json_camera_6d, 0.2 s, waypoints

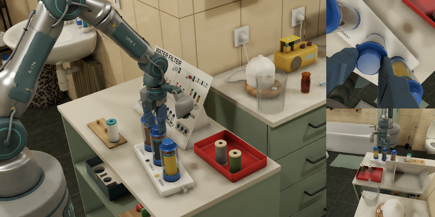R -7 70 1635, 10 86 50, 76 26 -60, 36. Base. Camera 1838, -10 -86 -50
{"arm": {"position": [-0.007, 0.070, 1.635], "rotation": [0.645, -0.441, 0.623, 0.757, 0.260, -0.600], "gripper": 0.036}, "base": [0.000, 0.000, 0.000]}

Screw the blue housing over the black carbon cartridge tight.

{"arm": {"position": [-0.007, 0.068, 1.637], "rotation": [0.655, -0.438, 0.616, 0.748, 0.266, -0.607], "gripper": 0.000}, "base": [0.000, 0.000, 0.000]}
